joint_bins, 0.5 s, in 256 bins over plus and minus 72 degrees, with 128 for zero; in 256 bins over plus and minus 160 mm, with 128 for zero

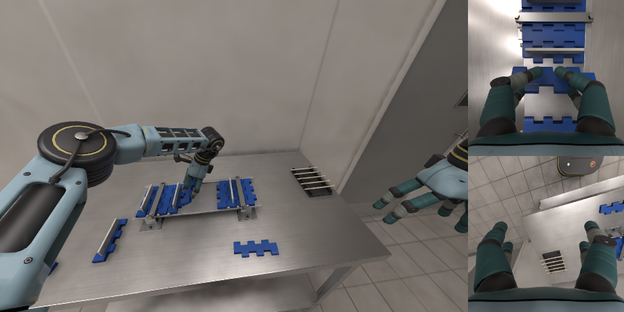R joints 112 75 -85 109 -76 112 127, 400 -350 279, 0 0 -100, 0 100 0, 112, tips 19 -66 131, 19 66 131, -19 66 131, -19 -66 131. L joints 111 20 -128 70 -76 93 55, 545 246 135, -12 44 -89, 97 26 0, 16, tips 19 20 128, 19 -12 126, -19 -40 131, -19 42 131. Torso joints 754. Base. Camera 139 12 573, 82 12 -56, 14 -99 0

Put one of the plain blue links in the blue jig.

128 128 128 128 128 128 128 255 128 128 128 128 128 128 128 128 128 128 128 128 128 128 128 129 128 128 128 36 128 128 128 128 128 128 128 128 128 128 128 128 128 128 128 128
